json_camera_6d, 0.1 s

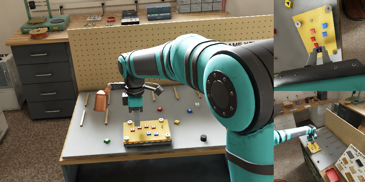R 1 109 1034, 6 87 49, 0 49 -87, 17. Base. Camera 1412, -6 -87 -49
{"arm": {"position": [0.001, 0.109, 1.034], "rotation": [0.998, -0.051, -0.030, -0.001, 0.488, -0.873], "gripper": 0.017}, "base": [0.000, 0.000, 0.000]}

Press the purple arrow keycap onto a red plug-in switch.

{"arm": {"position": [-0.015, 0.119, 1.038], "rotation": [0.998, -0.064, -0.007, 0.025, 0.485, -0.874], "gripper": 0.011}, "base": [0.000, 0.000, 0.000]}
